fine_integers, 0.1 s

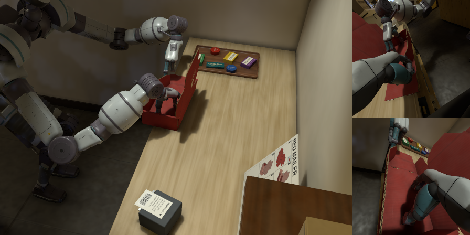R 768 -17 822, 1 0 -100, 53 85 1, 99, tips 21 -2 153, 29 117 155, 6 118 153. L 710 277 837, 0 -1 -100, -14 99 -1, 0, tips 44 -96 117, 41 -136 149, 7 -50 80. Base. Camera 1090 -1298 1979, -16 72 -67, 97 23 2
76807,-1661,82154,8612,30140,59,9901,2062,-190,15349,2935,11666,15469,559,11834,15331,71021,27666,83664,2156,-31320,101,0,4414,-9601,11683,4113,-13610,14949,748,-4978,8011,0,0,0

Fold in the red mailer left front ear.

76821,-1823,80181,8587,30243,7,9875,2092,-86,15372,2956,11756,15466,570,11769,15436,74898,25682,83552,375,-31437,-16,0,4425,-9561,11753,4056,-13617,14948,753,-4970,7974,10,2,1
